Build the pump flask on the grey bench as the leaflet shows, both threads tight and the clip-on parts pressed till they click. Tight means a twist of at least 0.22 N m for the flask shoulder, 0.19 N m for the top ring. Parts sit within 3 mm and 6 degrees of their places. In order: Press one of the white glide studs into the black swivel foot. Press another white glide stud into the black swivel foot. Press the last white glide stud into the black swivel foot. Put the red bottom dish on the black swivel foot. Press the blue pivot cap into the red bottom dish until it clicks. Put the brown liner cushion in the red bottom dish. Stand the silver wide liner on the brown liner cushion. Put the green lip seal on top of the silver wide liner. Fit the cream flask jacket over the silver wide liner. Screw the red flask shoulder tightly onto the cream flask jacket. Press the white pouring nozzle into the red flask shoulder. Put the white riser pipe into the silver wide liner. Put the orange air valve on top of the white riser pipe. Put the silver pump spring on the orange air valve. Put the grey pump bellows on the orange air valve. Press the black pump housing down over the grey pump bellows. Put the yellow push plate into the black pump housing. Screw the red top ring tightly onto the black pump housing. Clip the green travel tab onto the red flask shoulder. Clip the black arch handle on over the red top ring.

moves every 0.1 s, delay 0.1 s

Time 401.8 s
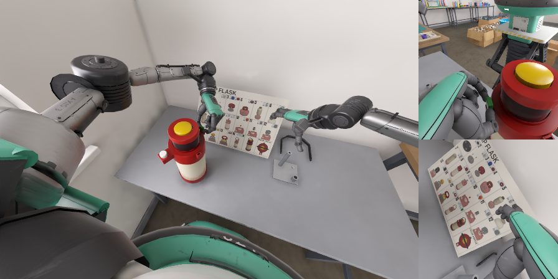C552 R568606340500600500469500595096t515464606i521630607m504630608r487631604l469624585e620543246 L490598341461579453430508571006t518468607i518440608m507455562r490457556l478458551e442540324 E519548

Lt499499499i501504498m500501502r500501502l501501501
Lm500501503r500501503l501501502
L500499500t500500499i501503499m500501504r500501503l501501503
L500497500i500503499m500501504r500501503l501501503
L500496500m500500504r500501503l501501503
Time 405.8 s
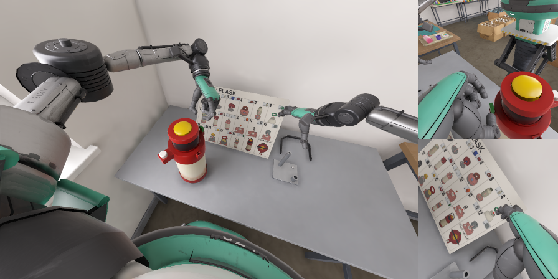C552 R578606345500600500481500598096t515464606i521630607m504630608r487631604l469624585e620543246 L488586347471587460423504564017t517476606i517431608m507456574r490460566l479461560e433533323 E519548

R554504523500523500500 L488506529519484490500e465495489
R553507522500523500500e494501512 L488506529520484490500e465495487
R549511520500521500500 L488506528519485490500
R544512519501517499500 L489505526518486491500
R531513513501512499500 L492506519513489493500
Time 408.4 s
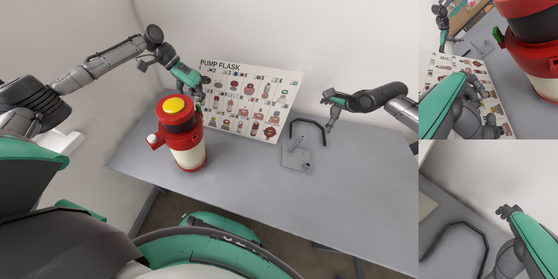C557 R610613352500600499532501595096t515464606i521630607m504630608r487631604l469624585e614558244 L477591361500600499405500531017t517476606i517431608m507456574r490460566l479461560e405547307 E519548

R500522500e503535500 L500522500e499535502
R500522500e502535500 L499522500500499500500e499536502
R500520500e502534500 L500520500e499535502
R500517500e502534500 L499518499e499535502
R500512499e502534500 L499513500e500534503
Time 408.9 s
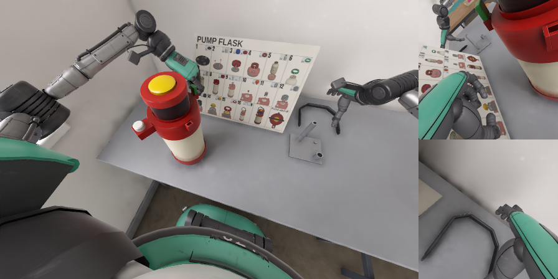C560 R608610347500600500531500595096t515464606i521630607m504630608r487631604l469624585e613561239 L475588354500600499405500530017t517476606i517431608m507456574r490460566l479461560e402550301 E519548

Re500527500 L499506499501500500500e501528502
R500499500 L500500500e502515501
hold
L500500499
hold
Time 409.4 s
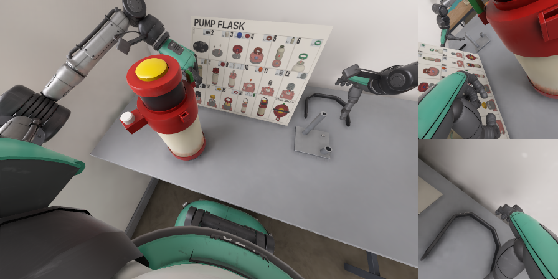C561 R607605345500600500531500595096t515464606i521630607m504630608r487631604l469624585e613562237 L474583352500600501405500530017t517476606i517431608m507456574r490460566l479461560e402552299 E519548

hold
hold
Rt500502503i500497504m501499502r500498501
Rt501508508i501490510m501494507r499481508l500496505
Rt501516513i502483514m502487512r500434503l503463520
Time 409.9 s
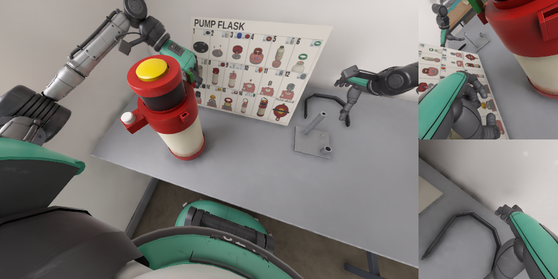C561 R607605345500600500531500595096t515466610i522627611m504628610r487625608l469623586e613562237 L474584352500600500405500530017t517476606i517431608m507456574r490460566l479461560e402552299 E519548

Rt499519513i502479513m502485512r502420476l508427506
Rt500516508i501485507m502483510r503439453l508426471
Rt500509504i500492503m501488506l505458459
Ri500498501l502490470
Rl501499492
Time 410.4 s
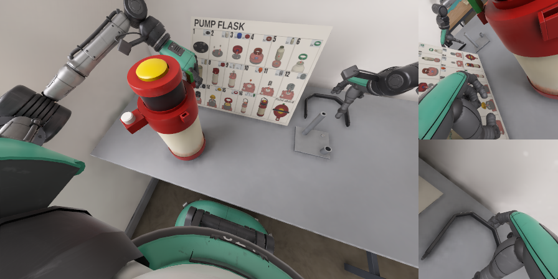C561 R607606345500600500531500595096t516488623i523606624m507607625r490540568l478539565e612562237 L474584352500600500405500530017t517476606i517431608m507456574r490460566l479461560e402552299 E519548

Rr500500498l501500498
Rl501500498
R500500500t499505501i500497501m500497500l500500497
R502499505t499507502i500499500m500499500
R505497510t500510503i500497501m500497501r500501498l500500497
R508496516501500500500t500506500i500495500m500495500r501500500l501500499
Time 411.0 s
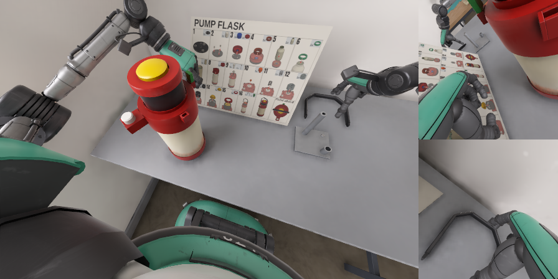C561 R607605346500600500531500595096t515493624i523604625m507605625r490540566l478539560e612562239 L474584352500600500405500530017t517476606i517431608m507456574r490460566l479461560e402552299 E519548

R509495519t500506500i500490501m500490500r500500501
R510494521t500507499i500488500m500489500r500500501
R510494521t500509500i501489500m500488500
R510495521t500510500i500489500m500488500
R509495521t500510500i500489500m500488500
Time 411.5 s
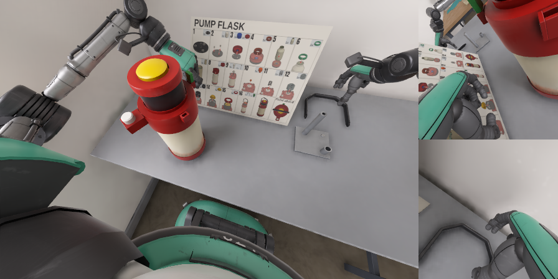C561 R612603356500600500531500595068t515506625i524588626m506589626r490540566l479539559e607561249 L474584352500600500405500530017t517476606i517431608m507456574r490460566l479461560e402552299 E519548

R509498518t500509500i500489500m500488500
R507503514t500508500i500489500m500488500
R504509508t500509500i500495500m500494500
R502512504t500504500i500498500
R501509501t500503499i500496499m500496499r500500499
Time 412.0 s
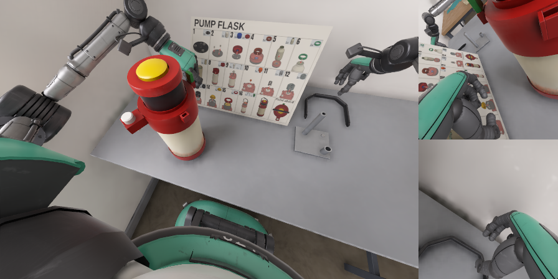C561 R615603363500600500531500595040t515518625i524573626m506573626r490540566l479539559e604559255 L474584352500600500405500530017t517476606i517431608m507456574r490460566l479461560e402552299 E519548

R500504500t500502500i500497500m500497500r500500501
Rt500503500m500498500r500500501
Rt501508499i500497500m500498499r500500498l500501498
Rt500501500i500499500m500501500r500500499l500500501
R500503501i500501500m500501500r500500501l500500501
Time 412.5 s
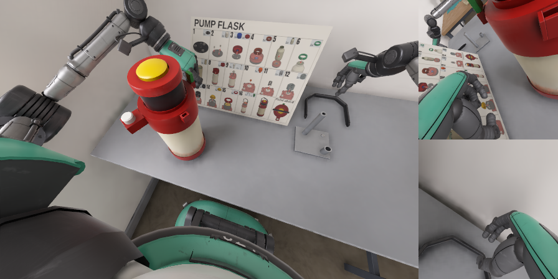C561 R615606363500600500531500595028t515526624i524569625m506569625r490540565l479539558e603560255 L474584352500600500405500530017t517476606i517431608m507456574r490460566l479461560e402552299 E519548

R498509503r500500501
R496516505500499500500t500502500i500499500m500499500
R496521505t500507498i500496499m500497499r500500498l500500499
R497522504500499500500t500505500i500495500m500495500r500500501l501500500
R499519502i500496500r500500501
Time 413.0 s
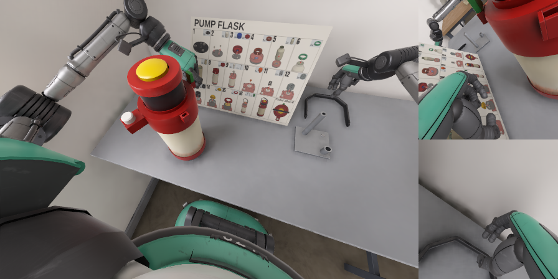C561 R614612365500600500530500595025t515528624i524567625m506568625r490540565l479539559e600562257 L474584352500600500405500530017t517476606i517431608m507456574r490460566l479461560e402552299 E519548

R499513500t500498500i500501500m500501500r500500501l500500501
Rt500504499i500498499m500498499r500500499l500500499
Rt500507498i500496499m500497499r500500497l500500497
Rt501506499
Rr500500497l501500497
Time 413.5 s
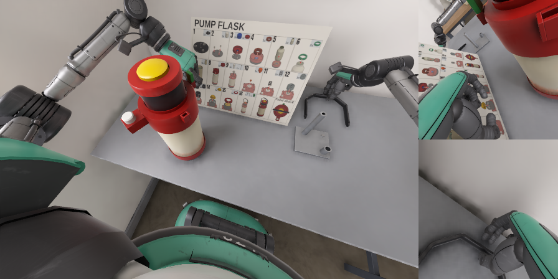C561 R614616366500600500530500595016t515532623i524563624m506564624r490540564l479539558e599563258 L474584352500600500405500530017t517476606i517431608m507456574r490460566l479461560e402552299 E519548

Rr500500497
Rt501504499m500499500r500500497l501501498
R501501500t501507498i499498499m500497499r500500497l500500498
R501499501t500495502i500503501m500501501r500500502l500500502
Rt499492503
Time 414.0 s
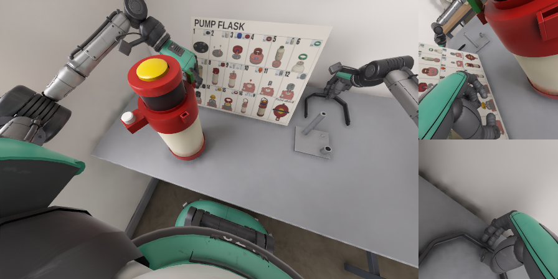C561 R614617366500600500530500595009t516537622i523561624m506562624r490540560l479539554e599562258 L474584352500600500405500530017t517476606i517431608m507456574r490460566l479461560e402552299 E519548

R500499500i501505502r500499503
Rt499494501i500501501r500500502l500500502
Rt500505500i500495500m500496500r500501503l500500503
Ri500494500
Ri500494500m500496501
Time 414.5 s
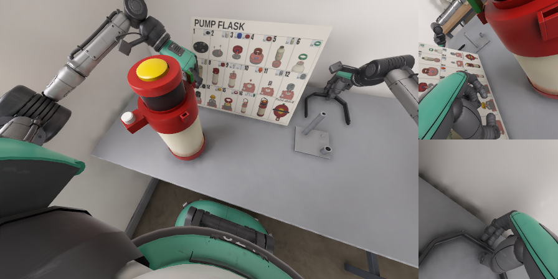C561 R614616366500600500530500595015t515532625i524562626m506562625r490540565l479539559e599562258 L474584352500600500405500530017t517476606i517431608m507456574r490460566l479461560e402552299 E519548

Rt500506500i500494500m500496501
Rt500505500i500494500m500495500
Rt500506499i500493499m500494499
Rt500502499i500498499m500494499
Rt500506498i499497499m500498499
